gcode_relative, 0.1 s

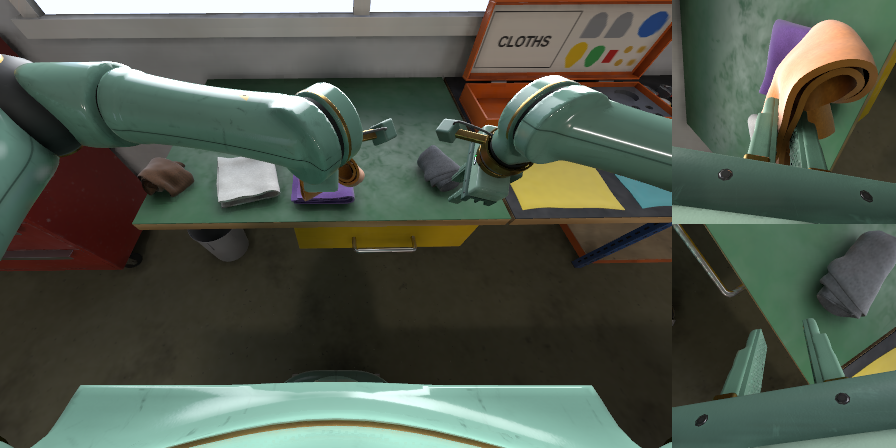R 484 -238 918, 35 0 -94, 91 -25 34, 35. L 504 21 973, 67 0 -75, -75 -1 -67, 12. Base. Head 0 57. Camera 167 -1 1280, 54 0 -84, 0 -100 0

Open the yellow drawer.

T2 G91 G1 X0.0 Y0.0 Z0.0 A0.0 B0.0 C0.0 S6.4
M100 (base) -1.0 0.2 0.0
